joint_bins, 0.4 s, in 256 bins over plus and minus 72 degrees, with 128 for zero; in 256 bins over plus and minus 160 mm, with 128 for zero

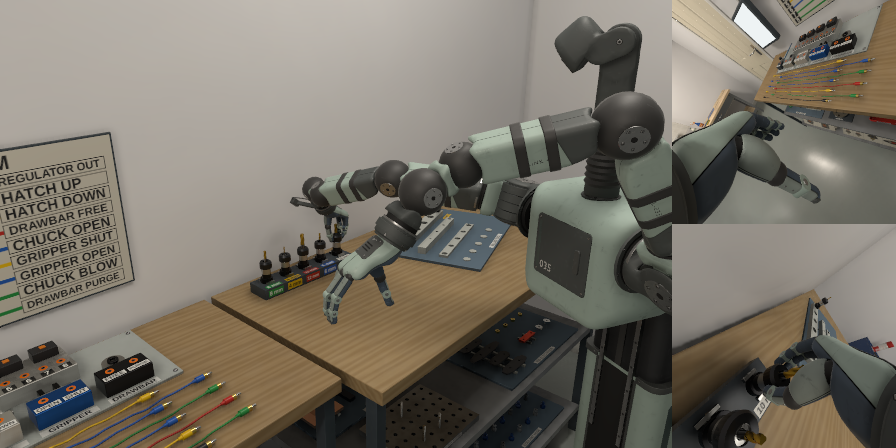R joints 104 39 -32 39 38 -67 67, 344 -715 948, -1 0 -100, -85 -53 1, 28, tips 12 19 104, 20 58 105, 5 59 105, -8 35 50. L joints 153 1 32 91 32 -25 0, 570 71 1155, 0 0 -100, -100 0 0, 81, tips 13 10 103, 18 -89 104, 3 -89 105, -11 -90 102. Torso joints 742. Base. Camera 848 796 1579, -30 -89 -35, -94 33 -3

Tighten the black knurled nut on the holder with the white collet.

126 129 127 124 127 123 131 106 126 121 129 128 132 128 128 131 129 128 128 128 128 128 128 128 128 128 128 255 128 128 128 128 128 128 128 128 128 128 128 128 128 128 128 128
